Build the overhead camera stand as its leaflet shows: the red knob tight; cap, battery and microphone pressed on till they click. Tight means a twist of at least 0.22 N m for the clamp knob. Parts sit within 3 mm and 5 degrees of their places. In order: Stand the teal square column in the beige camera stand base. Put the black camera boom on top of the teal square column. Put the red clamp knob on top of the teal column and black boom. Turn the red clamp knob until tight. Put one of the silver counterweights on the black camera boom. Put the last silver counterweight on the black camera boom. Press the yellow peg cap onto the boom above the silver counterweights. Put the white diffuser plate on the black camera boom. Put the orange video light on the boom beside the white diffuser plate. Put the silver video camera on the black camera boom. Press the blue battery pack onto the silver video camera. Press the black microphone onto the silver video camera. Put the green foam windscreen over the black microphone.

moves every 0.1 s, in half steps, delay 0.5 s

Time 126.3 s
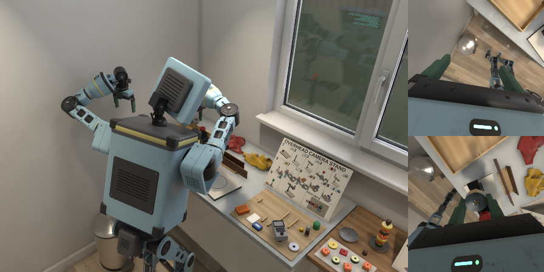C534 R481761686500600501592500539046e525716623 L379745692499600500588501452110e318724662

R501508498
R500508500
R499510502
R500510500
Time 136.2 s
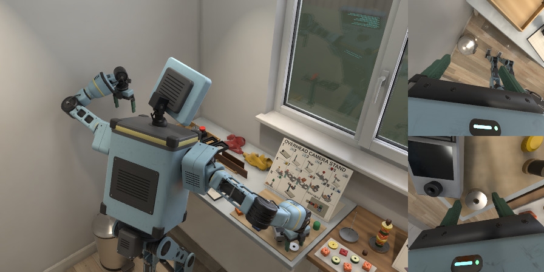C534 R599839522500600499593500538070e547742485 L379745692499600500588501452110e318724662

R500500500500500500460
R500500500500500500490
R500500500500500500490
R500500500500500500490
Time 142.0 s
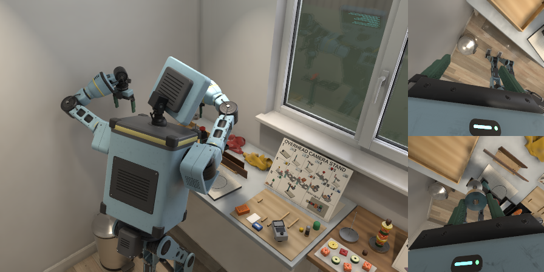C534 R481757686501600500599499488048e524715623 L379745692499600500588501452110e318724661

R497498501
R494500501499500502500
R494502501498500503500
R498506499
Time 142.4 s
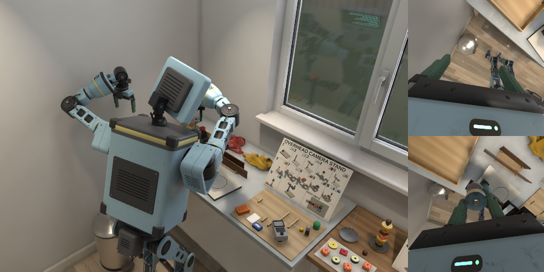C534 R482760686500600501599500488048e525716623 L379745692499600500588501452110e318724661

R500510500
R500510500
R500510500
R501508498
R501508498
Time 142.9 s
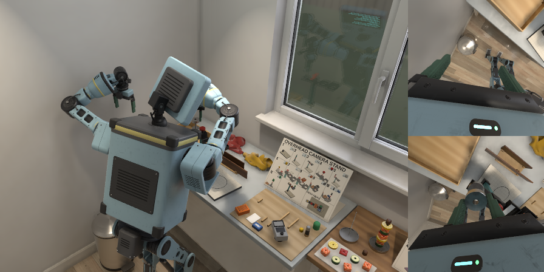C534 R481760686499600499599501488048e524717624 L379745692499600500588501452110e318724661

R500510500
R500510500
R498510499
R500510500
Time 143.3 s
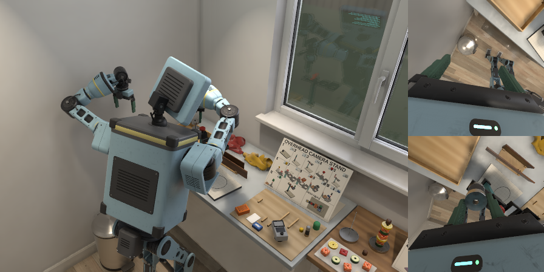C534 R481763686499600499599501488048e525718624 L379745692499600500588501452110e318724661

R500510500
R500510500
R500508500
R500508500
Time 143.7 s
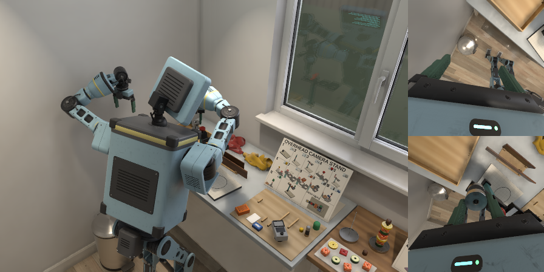C534 R481765686499600499599501488048e525720624 L379745692499600500588501452110e318724661

R500510500
R500510500
R498506499
R498504499e501494498
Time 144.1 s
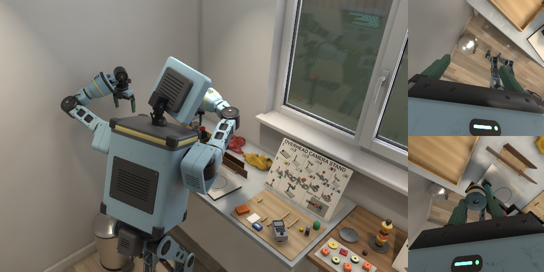C534 R481767686499600500599501488048e526721624 L379745692499600500588501452110e318724661

R500504500
R500502500
R500502500
R500504500
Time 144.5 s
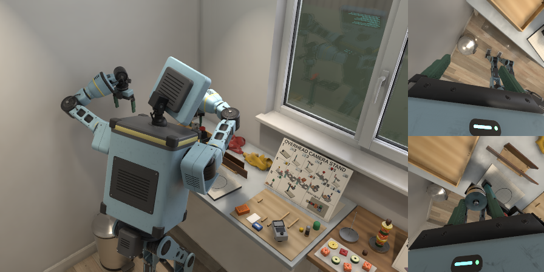C534 R481770686499600499599501488048e526722624 L379745692499600500588501452110e318724661

hold
R500502500
hold
hold
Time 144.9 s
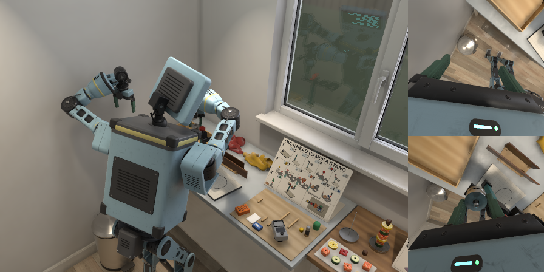C534 R481771686499600500599501488048e526722624 L379745692499600500588501452110e318724661

R500498500
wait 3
R500500500500500500514
R500500500500500500513
hold
hold
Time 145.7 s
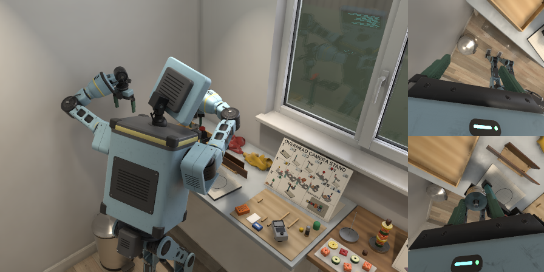C534 R481771686499600499599501488048e526722624 L379745692499600500588501452110e318724661

hold
hold
R500484500
R502466497
R512444486
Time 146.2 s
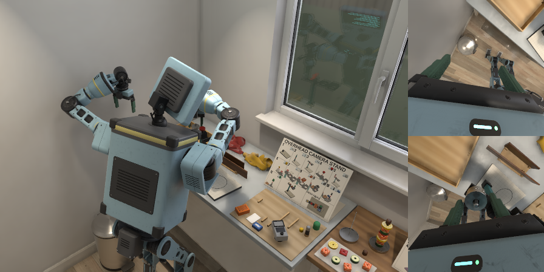C534 R481771686499600499599501488061e526722624 L379745692499600500588501452110e318724661

R526434472500498500500
R546442454
R563460439500496500482e574476449
R572478430500496500500
R572490426497496501500
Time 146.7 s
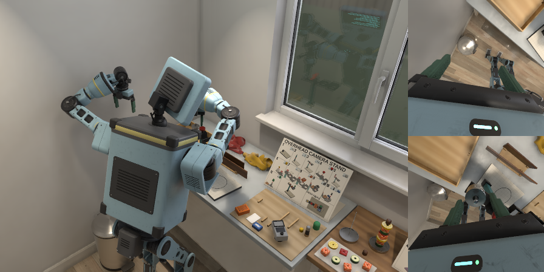C534 R481766685499600499599501488061e526720624 L379745692499600500588501452110e318724661

R572500426497496501500
R572506426500496500500
R574512424500494500500e566508424
R572516426497494501500
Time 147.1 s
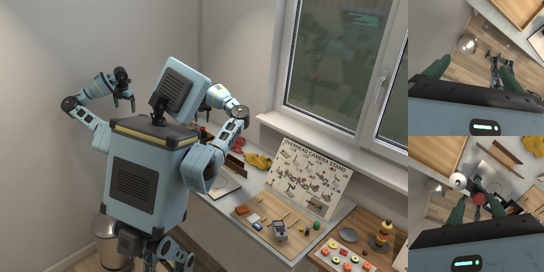C534 R495754672499600501600501491043e542714613 L379745692499600500588501452110e318724661

R571520428497494501500
R571528428
R570528429498496499500
R569532431498494499500
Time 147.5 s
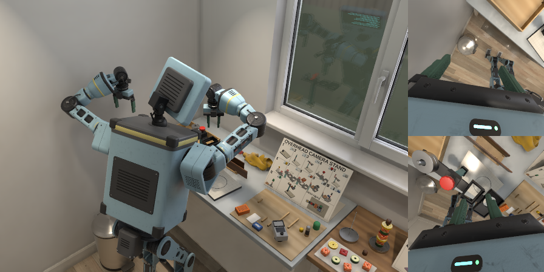C534 R508755658499600501600501494043e554716601 L379745692499600500588500452110e318724661

R569536431500494500500
R569540431500494500500e525522403
R568540433498494499500
R565540433498494499500
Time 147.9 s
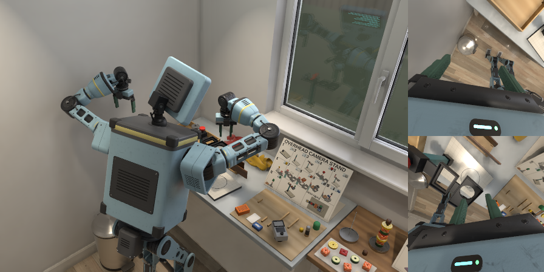C534 R526761640499600500600501498043e570722578 L379745692499600500588501452110e318723661

R565542433500494500500
R567542434500494500500
R568542433498494499500
R566542431498494499500
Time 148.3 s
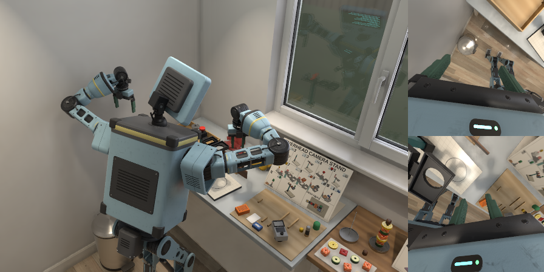C534 R541769625499600500600501503043e575727557 L379745692499600500588501452110e318724661

R565542433500494500500
R565542433500494500500
R566542431498494499500
R568542433498494499500
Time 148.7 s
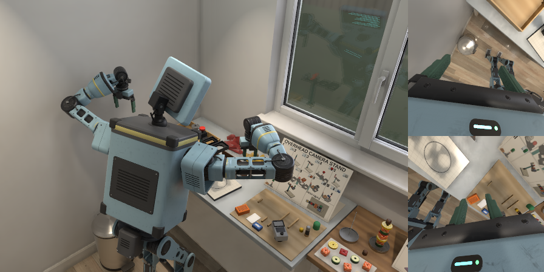C534 R556779610500600500600500508043e575733536 L379745692499600500588501452110e318724661

R567542434500496500500
R565542433500496500500
R566542431500494500500e475504451
R566542431500494500500e479508459
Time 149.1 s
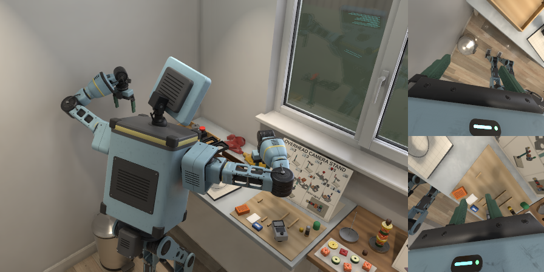C534 R571788595499600500599501513043e570736518 L379745692499600500588501452110e318724661

R565540433499496497500
R567540434499496497500
R566546431500496500500
R565544433500496500500
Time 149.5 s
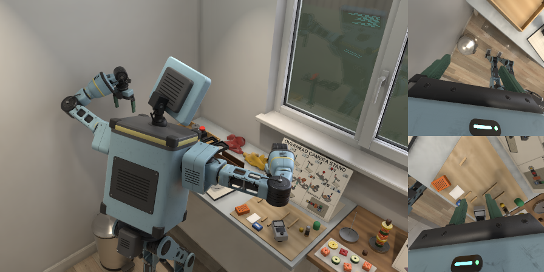C534 R586798580499600500599501517043e565736506 L379745692499600500588501452110e318724661

R562546438498496499500
R557548442498496499500
R546548454
R533544467501498498500
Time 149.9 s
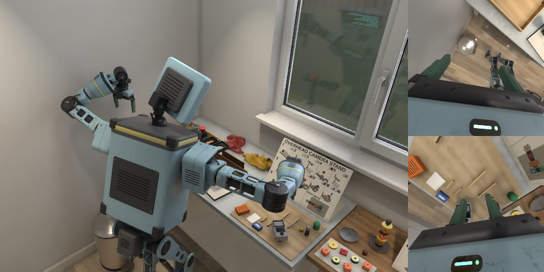C534 R600807565499600500598501520043e561737501 L379745692499600500588501452110e318724661

R517536482
R506526495
R501514498
hold
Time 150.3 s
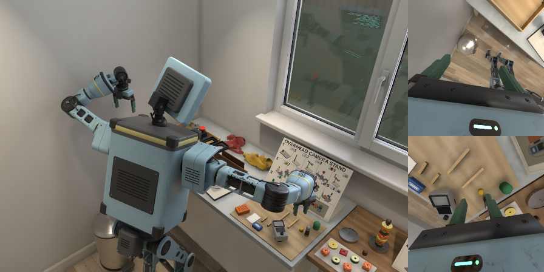C534 R613818552499600500597501522043e562737502 L379745692499600500588501452110e318724661

hold
R500512500
R500528500
R499542502499502502500
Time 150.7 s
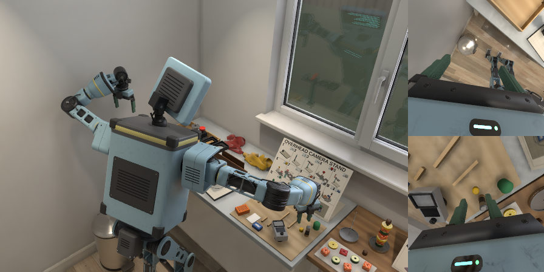C534 R615824550500600500597500523043e563737503 L379745692499600500588501452110e318724661

R500550500
R498548499500502500500
R498538499
R500528500
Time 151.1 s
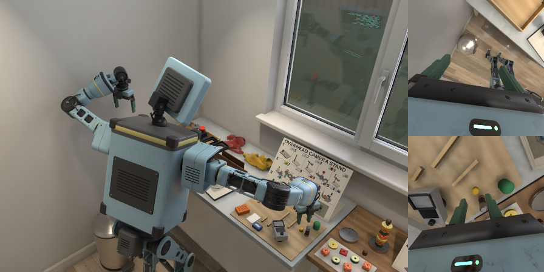C534 R615827550500600500597500523043e563738504 L379745692499600500588501452110e318724661

R501518498
hold
hold
R499500502500500500460
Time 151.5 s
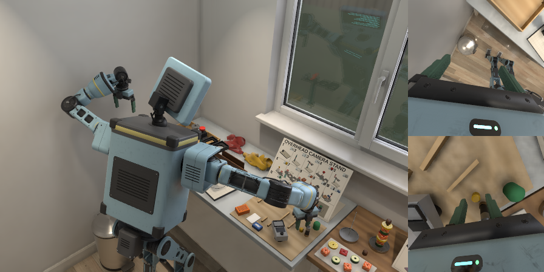C534 R615837550500600500598500521043e566739509 L379745692499600500588501452110e318724661

R499500502500500500460
R500500500500500500462
hold
hold
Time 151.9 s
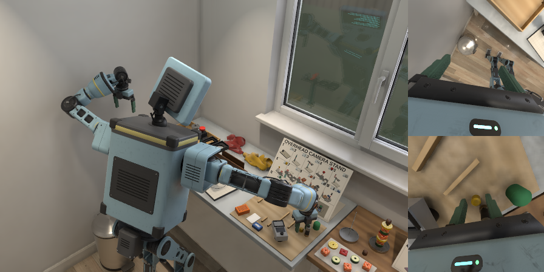C534 R615839549500600500598500521043e567740510 L379745692499600500588501452110e318724661

hold
hold
hold
R499482502
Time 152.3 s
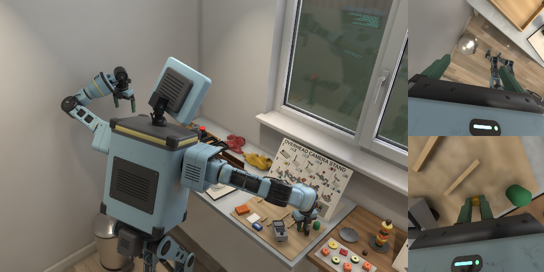C534 R615839549500600500598500521020e567740510 L379745692499600500588501452110e318724661

R497462505
R484444516e485492473
R469432532500502500500e482494466
R456430547e485496473
R447436556500504500500e490496486
R441444561e496498495
R437448564499504502500
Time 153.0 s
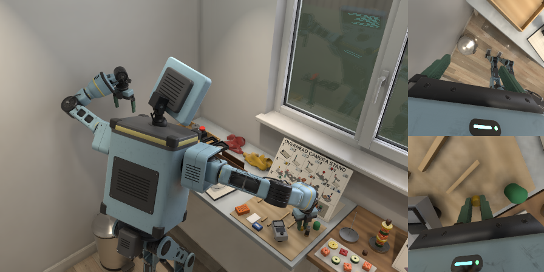C534 R614833550500600500598500521020e564738506 L379745692499600500588501452110e318724662

R436448565502506501500
R436450565
R435452567500504500500
R435452567499506502500
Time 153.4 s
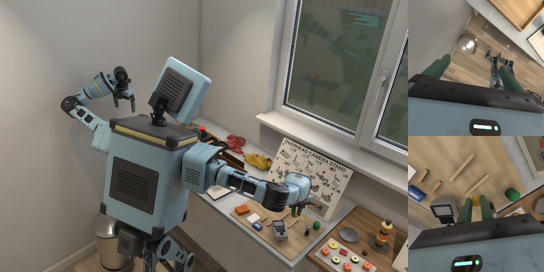C534 R604819561501600500598499519020e562738502 L379745692499600500588501452110e318724661

R436452568
R436452568502504501500
R436452565502506501500
R434452564500506500500
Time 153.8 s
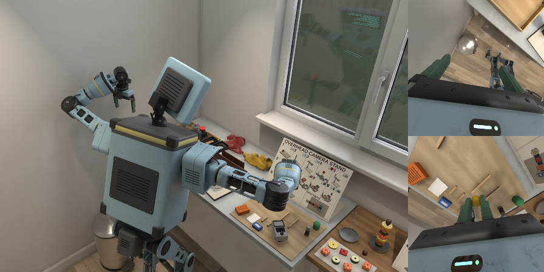C534 R589807575501600500599499516020e564737505 L379745692499600500588501452110e318724662

R435450567500506500500
R435450567500506500500e525484577
R436452565
R436452565502504501500
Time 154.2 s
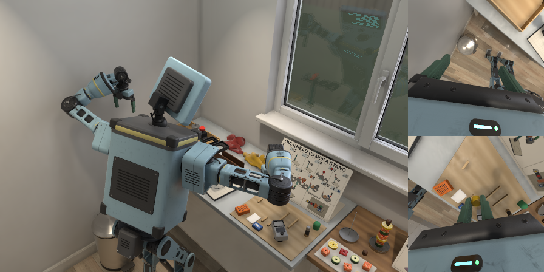C534 R575796590500600500599500512020e569737515 L379745692499600500588501452110e318724662

R435452567501506503500
R435452567500506500500
R435452567500506500500e500470592
R436452565502506501500e491464591
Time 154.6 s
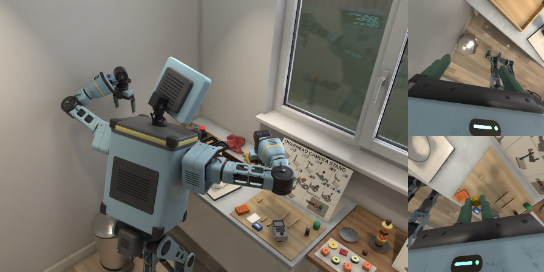C534 R561785605501600500600499508020e575734532 L379745692499600500588501452110e318724661

R436452565502506501500
R435452567500506500500
R433456566500506500500
R432458567
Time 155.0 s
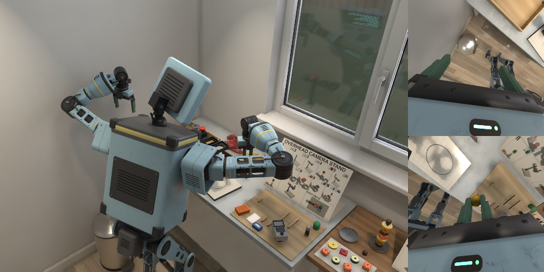C534 R546775619501600500600499504020e576729552 L379745692499600500588501452110e318724661

R433464570502504501500e457464587
R431470572500506500500
R429474572501506498500
R429478572503504499500
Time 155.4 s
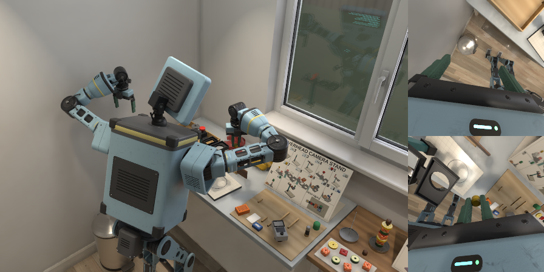C534 R532764634500600500600500499020e571722573 L379745692499600500588501452110e318723661

R429484572502504501500
R428490574502504501500
R428496574501504498500e425484567
R428500574501504498500
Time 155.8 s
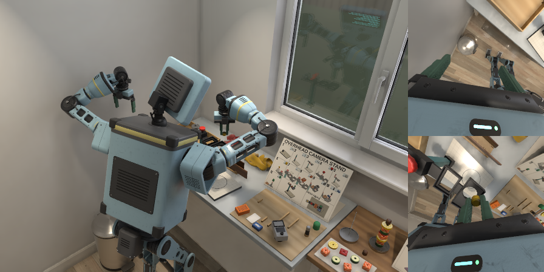C534 R517756650500600499600500495020e561715593 L379745692499600500588501452110e318723661

R429506572503504499500
R432510567
R446520555502502501500
R462528542
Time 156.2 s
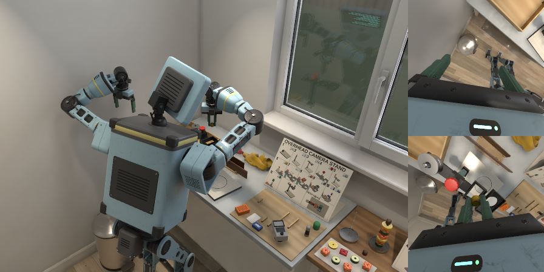C534 R500753666500600500600500492020e545712610 L379745692499600500588501452110e318724661

R480530525
R494524508
R500514500
hold
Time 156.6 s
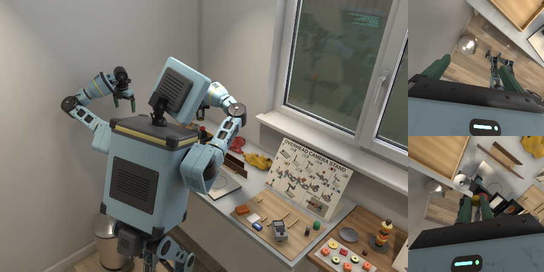C534 R485754681500600500599500490020e528714621 L379745692499600500588501452110e318724662

hold
hold
R499502502
R499502504
